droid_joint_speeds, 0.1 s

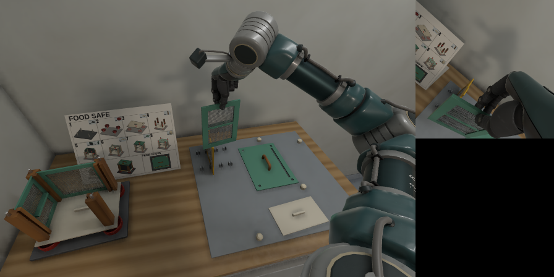R joints 68 75 -43 115 66 -92 46, 505 -343 419, 0 -1 -100, 97 -26 0, 0, tips 15 39 124, 24 54 126, 6 55 125, -10 43 56, -22 41 51. Torso joints 848. Base. Head -33 42. Camera 123 -51 725, 62 -40 -68, -54 -84 0

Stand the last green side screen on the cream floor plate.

[-0.02, 0.02, 0.02, -0.01, 0.08, 0.07, -0.12, 1.00, 0.000, 0.000, 0.000, 0.000, 0.000, 0.000, 0.000, 0.000, 0.000, 0.000, 0.000, 0.000, 0.000, 0.000, 0.000, 0.000, 0.000, 0.000, 0.00, 0.00, 0.00]
